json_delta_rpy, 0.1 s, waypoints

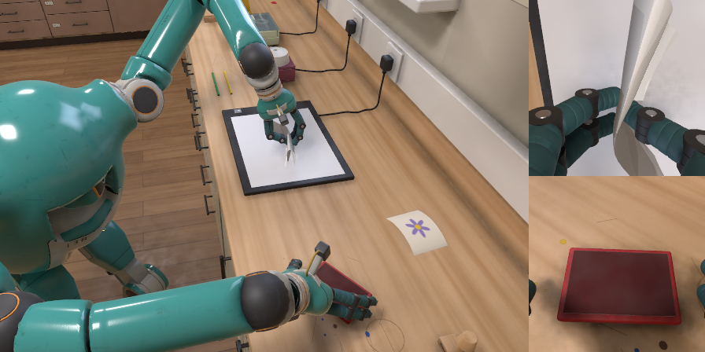R 678 94 40, 15 73 -67, 99 -13 7, 126, tips 0 -75 146, 12 74 147, -12 74 147. L 417 416 55, 26 27 -93, -68 -63 -38, 0, tips 0 10 144, 12 -3 145, -12 -3 144. Camera 796 -317 660, -40 63 -66, 85 53 1

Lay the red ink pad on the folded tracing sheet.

{"right": {"position": {"x": 1.3, "y": 9.0, "z": -14.3}, "rotation": {"roll": 0.0, "pitch": -0.2, "yaw": -0.6}, "index": {"index_x": 0.0, "index_y": -0.1, "index_z": 0.0}, "middle": {"middle_x": 0.0, "middle_y": -0.1, "middle_z": 0.0}}, "left": {"position": {"x": -6.4, "y": -8.2, "z": -6.0}, "rotation": {"roll": 5.8, "pitch": -8.5, "yaw": 5.9}, "thumb": {"thumb_x": 0.0, "thumb_y": 0.5, "thumb_z": 0.5}, "index": {"index_x": 0.0, "index_y": 0.5, "index_z": 0.5}, "middle": {"middle_x": 0.0, "middle_y": -0.5, "middle_z": 1.0}}}
